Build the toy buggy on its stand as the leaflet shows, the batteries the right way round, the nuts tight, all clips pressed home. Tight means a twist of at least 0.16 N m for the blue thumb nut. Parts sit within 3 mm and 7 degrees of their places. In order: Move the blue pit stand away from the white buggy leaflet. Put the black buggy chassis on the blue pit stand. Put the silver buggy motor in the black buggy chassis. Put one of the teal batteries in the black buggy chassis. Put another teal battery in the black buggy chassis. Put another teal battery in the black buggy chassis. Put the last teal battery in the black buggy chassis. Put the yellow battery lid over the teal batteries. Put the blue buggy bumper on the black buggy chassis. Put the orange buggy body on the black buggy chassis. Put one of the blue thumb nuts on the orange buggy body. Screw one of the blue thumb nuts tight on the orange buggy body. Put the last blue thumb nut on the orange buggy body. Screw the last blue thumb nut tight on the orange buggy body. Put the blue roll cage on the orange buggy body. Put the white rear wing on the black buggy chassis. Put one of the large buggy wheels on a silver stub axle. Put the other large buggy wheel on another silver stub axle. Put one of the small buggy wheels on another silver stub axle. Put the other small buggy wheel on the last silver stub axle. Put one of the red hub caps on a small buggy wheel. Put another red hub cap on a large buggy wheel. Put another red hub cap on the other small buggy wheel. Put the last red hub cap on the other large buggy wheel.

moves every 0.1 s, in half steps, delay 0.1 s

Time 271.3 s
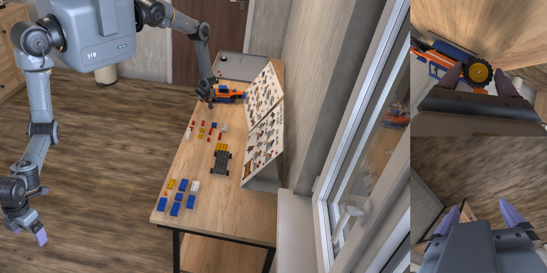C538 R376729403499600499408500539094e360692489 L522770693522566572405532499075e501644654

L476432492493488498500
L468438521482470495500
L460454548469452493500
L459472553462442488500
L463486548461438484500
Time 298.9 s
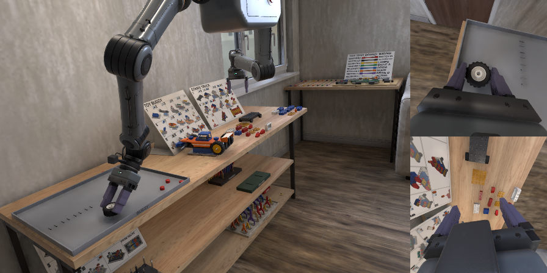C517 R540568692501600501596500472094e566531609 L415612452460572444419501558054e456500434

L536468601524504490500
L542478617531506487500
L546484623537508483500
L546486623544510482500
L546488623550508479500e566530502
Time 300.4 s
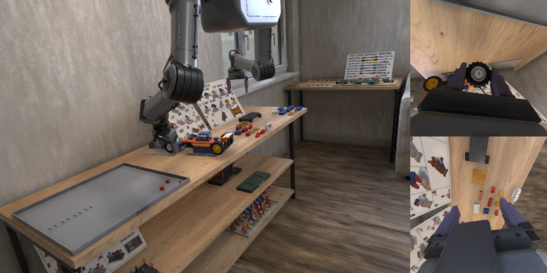C517 R540568692501600501596500472094e566531608 L455601557506577564416470545054e488523451

L536502591523496486500
L522502561515498491500
L513502538508500497500
L506504518504500500500
hold
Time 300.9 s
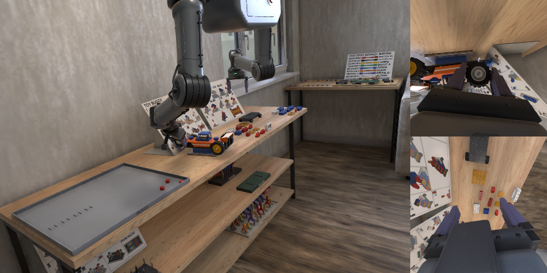C517 R540568692501600501596500472094e566531609 L461602573510567573413470539054e490528461

hold
hold
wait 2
L495518502
L488538504
L484550506
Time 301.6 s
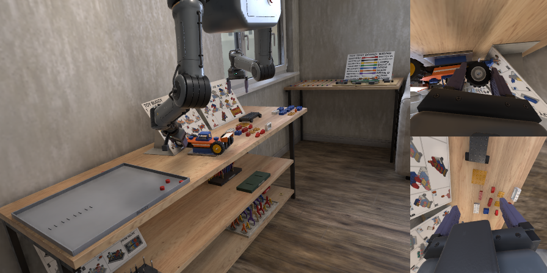C517 R540568692501600501596500472094e566531609 L461604573510567573413470540054e490528461

L484554506
L489540506
L493520506
L498508504498500499500
hold
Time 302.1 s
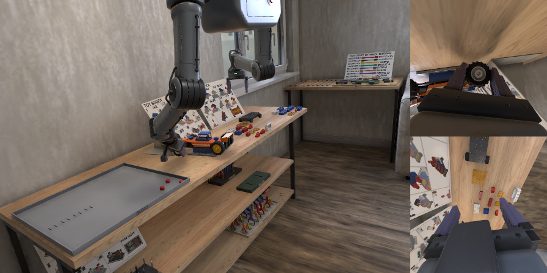C517 R540568692501600501596500472094e566531609 L457615575510567573413470539054e486530469

hold
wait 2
L501500503
L502498505
L503498508502498501500
L503498508
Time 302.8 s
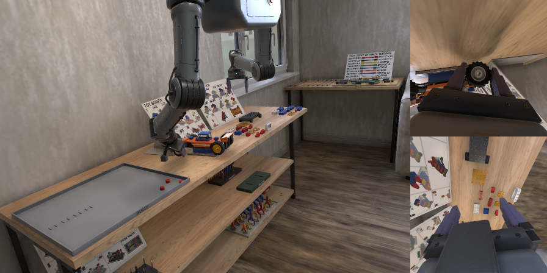C517 R540568692501600501596500472094e566531609 L458615576510567573413470539054e486530469

L504500506
L501500507
L501500507
L502500505
L504500506
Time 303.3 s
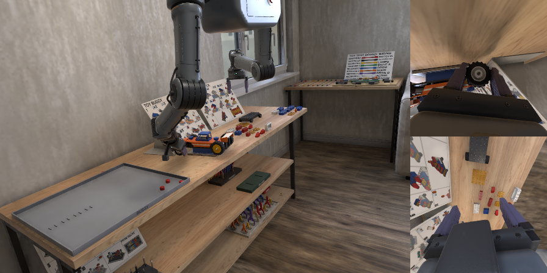C517 R540568692501600501596500472094e566531609 L458615578510567574413470539054e487530470

L503500508
L503502508
L503502508
L500500500
hold
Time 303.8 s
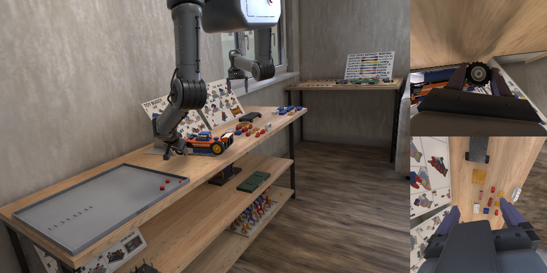C517 R540568692501600501596500472094e566531609 L459615579510567574413470539054e487531471

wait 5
L502502501
L501500503
L502500505
hold
L502500505
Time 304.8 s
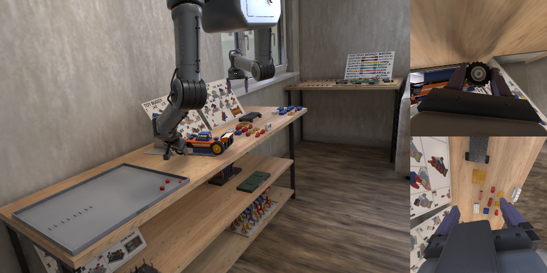C517 R540568692501600501596500472094e566531609 L459615580510567574413470539054e487531471

L503500508
L504500510
L506498511
L506498511
L504500510
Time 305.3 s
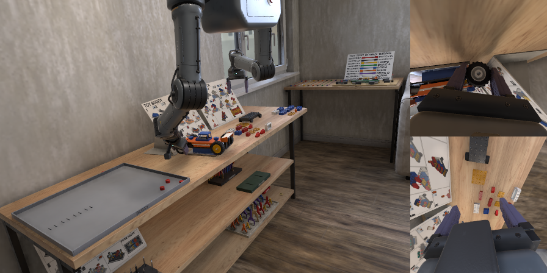C517 R540568692501600501596500472094e566531609 L460615582510567574413470539054e487531472

L504500510
L504500510
L503500508
L502500505
hold
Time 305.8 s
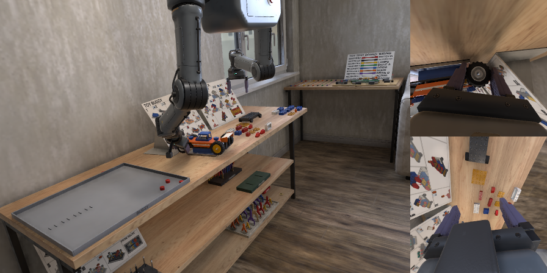C517 R540568692501600501596500472094e566531609 L461615585510567574413470539054e488532474

hold
L500500500500500500514
L500500500500502500511
hold
hold
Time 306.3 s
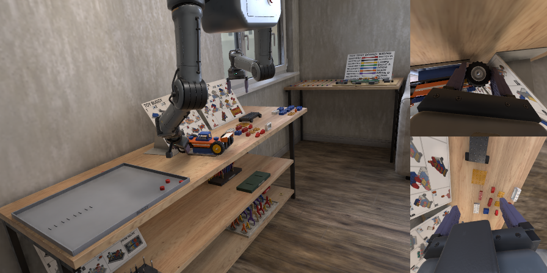C517 R540568692501600501596500472094e566531609 L461614585510567574413470539068e487532475

hold
L500502500e487498495
Le463494485
Le446490480
Le442486483
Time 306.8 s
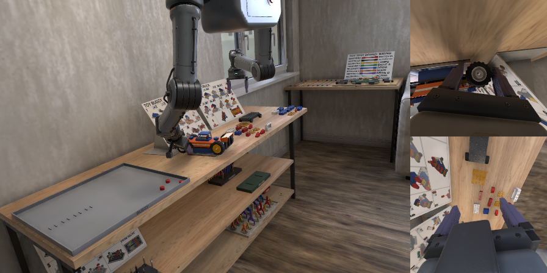C517 R540568692501600501596500472094e566531609 L461615585510567574413470539065e480530472

Le443484487
Le443484491
Le443484496
Le444482499
Le446482504
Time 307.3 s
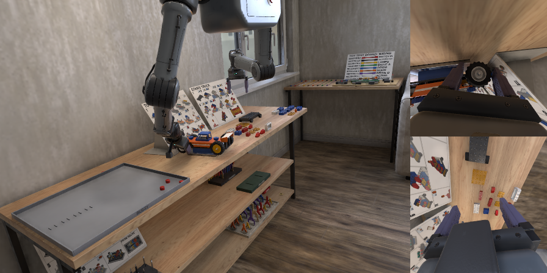C517 R540568692501600501596500472094e566531609 L461615585510567574413470539065e467527470

Le448480506
Le450480510
Le452480512
Le454480518
Le455478520
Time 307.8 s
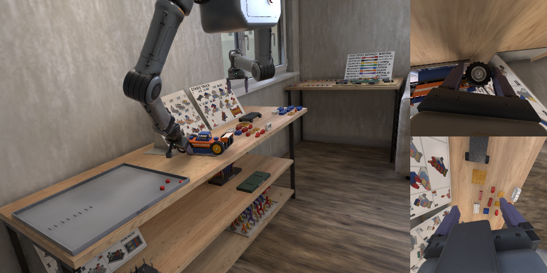C517 R540568692501600501596500472094e566531609 L461615585510567574413470539065e450520473

Le458478524
Le460478524
Le463478528
Le464478530
Le465478533
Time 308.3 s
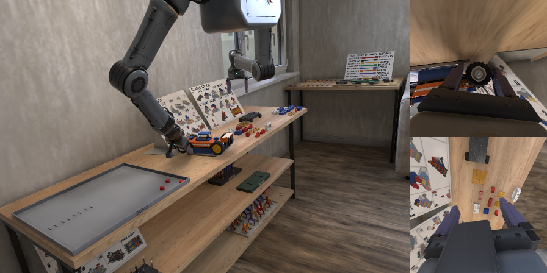C517 R540568692501600501596500472094e566531609 L461615585510567574413470539065e439514481

L501496498e468476530
L498476480e468470498
L491458459e470464462
L475454440495500502500e467454443
L453454431487502505500e462442441
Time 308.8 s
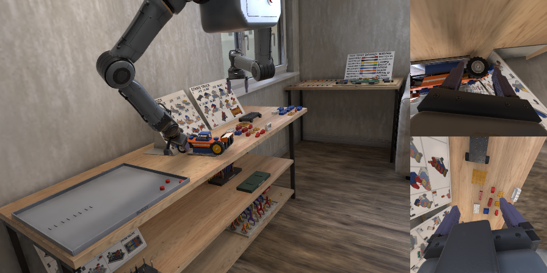C517 R540568692501600501596500472094e566531609 L460608578510568573413470540065e432507480

L430470417473504513500e459432448
L417490403457504521500e461432464
L427506394444504525500e468444484
L444510390435504527500e474460506
L462510389429502529500e481482529
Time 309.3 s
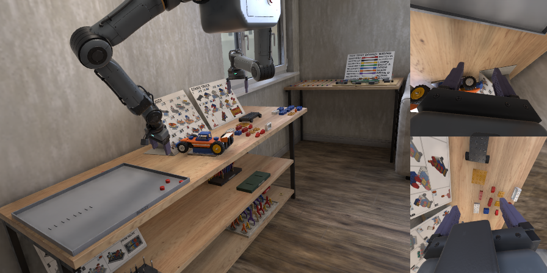C517 R540568692501600501596500472094e566531609 L441604552498590543420473553065e422490468

L473508387428500528500e490506550
L489506385428496528500e494522582
L502506386430492527500e500530621
L519508382432490528500e520546640
L535508380434490529500e544556650
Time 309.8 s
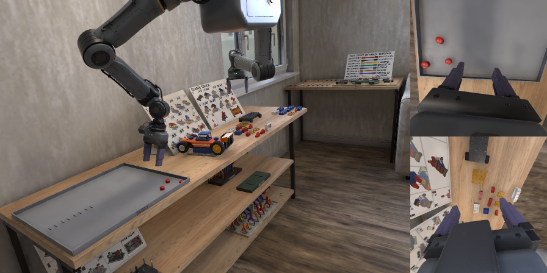C517 R540568692501600501596500472094e566531609 L438606515471592473422493562065e420494492

L546506394445490523500e553542650
L544504414457492519500e552526630
L529504441472494515500e547522585
L521504465484496508500e533518542
L511502483e516510520
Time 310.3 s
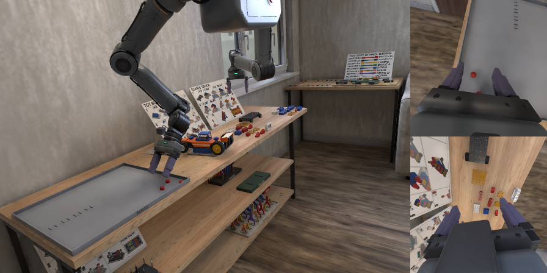C517 R540568692501600501596499472094e566531609 L447606495461573444419501558065e431501517

L504502495
hold
L502500501
hold
hold
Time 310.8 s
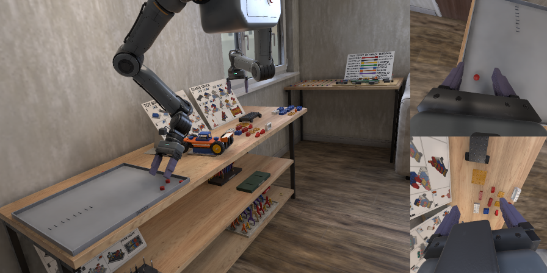C517 R540568692501600501596500472094e566531609 L448607493460571442418502558065e433502520

hold
L498520499500498500467
L496538500
L497542501499500502500
L499538502
L500532500
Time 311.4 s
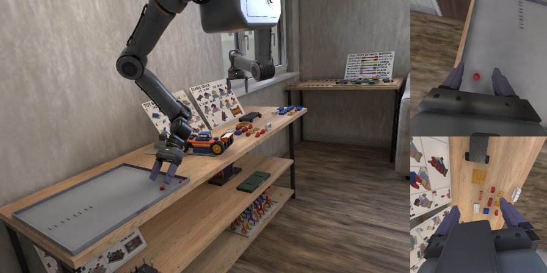C517 R540568692501600501596500472094e566531609 L447613493461571441418501557058e436506520

L499522497
L500512500
hold
L500500500
hold
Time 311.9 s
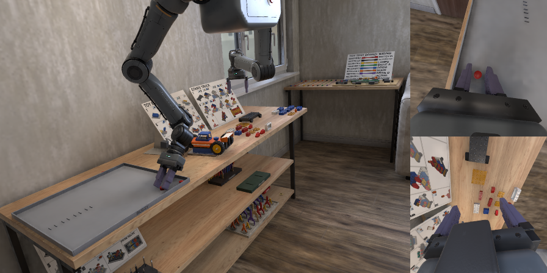C517 R540568692501600501596500472094e566531609 L448619493460571442418501557032e439509520

hold
hold
L500500500500500500476
hold
hold
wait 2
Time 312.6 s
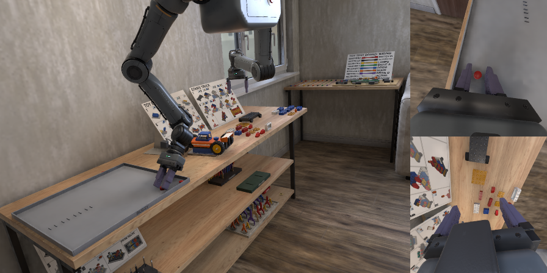C517 R540568692501600501596500472094e566531609 L447618493460571442418501557026e439508520

hold
L501496503501500498500
L503482508504496495500
L503466519511492489500
L505462541525484476500
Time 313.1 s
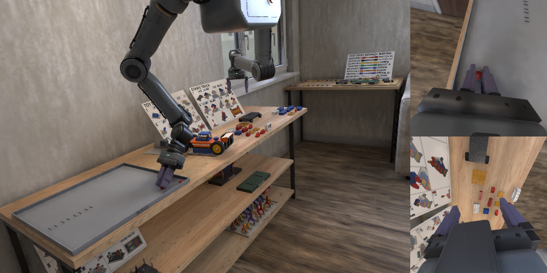C517 R540568692501600501596500472094e566531609 L448617494462572442417502556017e437507519

L510468558537474463500e410424413
L513478568544470456500e426436370
L515488569547472455500e449446362
L513492568551474456500e468452374
L512492570555476456500e485460385
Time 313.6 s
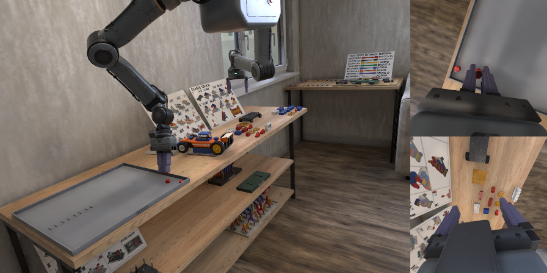C517 R540568692501600501596500472094e566531609 L452610509501594467409515540017e418490495

L512492570558478459500e500474396
L512492570559478462500e510488413
L509492571560482464500
L505492576561484469500
L505496587557486472500
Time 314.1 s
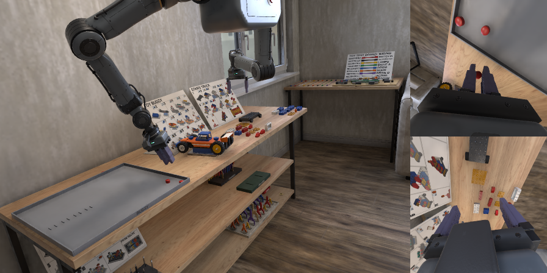C517 R540568692501600501596500472094e566531609 L456607532541587527411531534017e419486468

L507500598552490478500
L507504613536494487500
L507510620518496494500
L504512610507498499500e506534578
L503514588
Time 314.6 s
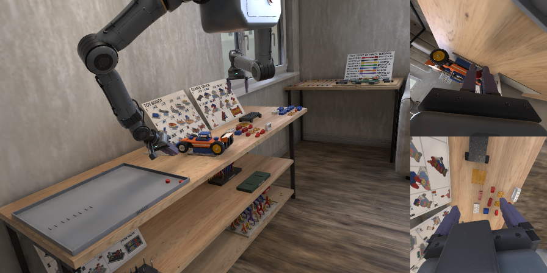C517 R540568692501600501596500472094e566531608 L457608559550567556414532539017e423496476

L500514558
L503512534
L503506514
hold
hold
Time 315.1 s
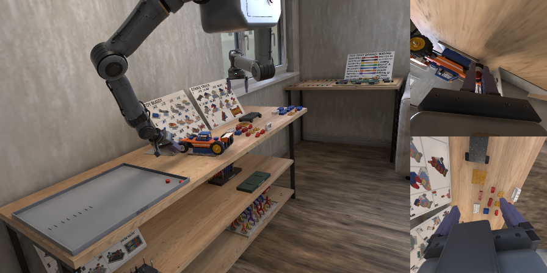C517 R540568692501600501596500472094e566531609 L458611574549566556413532539017e425501489

hold
hold
L504508502
L505516504500502500500
L508516508
